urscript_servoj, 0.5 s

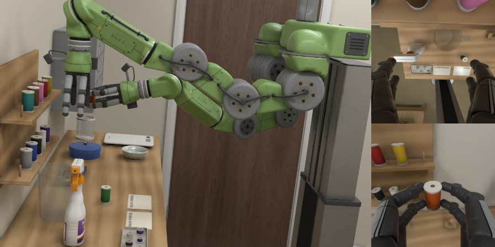R joints -24 -27 92 57 129 63 -79, 663 -59 322, 96 -5 -26, -5 -100 1, 25, tips 18 -21 146, 18 20 146, -18 20 146, -18 -21 146. L joints 0 75 34 8 109 160 -161, 681 198 345, 0 0 -100, 0 -100 0, 126, tips 18 74 147, 18 -74 147, -18 -74 147, -18 74 147. Torso joints 758. Camera 513 1652 645, -9 -97 -22, -99 7 9
servoj([-0.4238, -0.4631, 1.6038, 0.9943, 2.2591, 1.1050, -1.3724]) # right
rq_move(205) # right
set_thumb([0.018, -0.021, 0.146]) # right
set_index([0.018, 0.020, 0.146]) # right
set_middle([-0.018, 0.020, 0.146]) # right
set_ring([-0.018, -0.021, 0.146]) # right
servoj([-0.0003, 1.3176, 0.5902, 0.1377, 1.9051, 2.7970, -2.8068]) # left
rq_move(0) # left
set_thumb([0.018, 0.074, 0.147]) # left
set_index([0.018, -0.074, 0.147]) # left
set_middle([-0.018, -0.074, 0.147]) # left
set_ring([-0.018, 0.074, 0.147]) # left
set_torso([0.758])

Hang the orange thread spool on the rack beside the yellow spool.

servoj([-0.4004, -0.2295, 1.5969, 0.8307, 2.3421, 1.1309, -1.4690]) # right
rq_move(235) # right
set_thumb([0.018, -0.013, 0.144]) # right
set_index([0.018, 0.008, 0.143]) # right
set_middle([-0.018, 0.008, 0.143]) # right
set_ring([-0.018, -0.010, 0.143]) # right
servoj([-0.0002, 1.3169, 0.5933, 0.1351, 1.9044, 2.7984, -2.8077]) # left
